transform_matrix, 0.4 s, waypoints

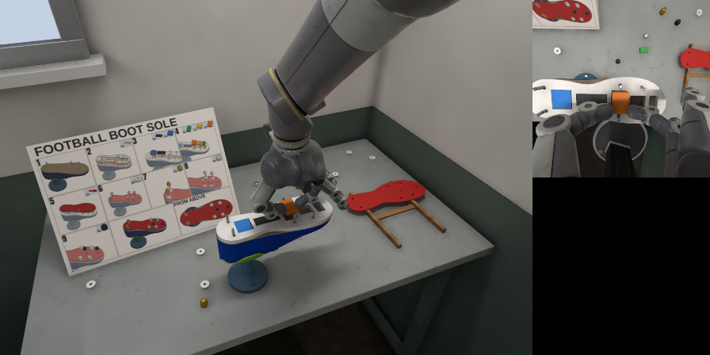R 575 330 179, 21 -4 -98, 34 -94 11, 19, tips 0 -24 158, 30 106 171, 0 18 160, -30 100 175. Base. Camera 27 379 656, 81 0 -59, -1 -100 -2
matrix: 0.917 0.337 0.212 0.575 0.352 -0.935 -0.035 0.330 0.186 0.107 -0.977 0.179; gripper: 0.019; thumb: 0.000 -0.024 0.158; index: 0.030 0.106 0.171; middle: 0.000 0.018 0.160; ring: -0.030 0.100 0.175
base: 0.000 0.000 0.000

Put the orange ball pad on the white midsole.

matrix: 0.921 0.333 0.202 0.574 0.347 -0.937 -0.038 0.329 0.177 0.105 -0.979 0.169; gripper: 0.005; thumb: 0.000 -0.021 0.157; index: 0.030 0.106 0.172; middle: 0.000 0.013 0.157
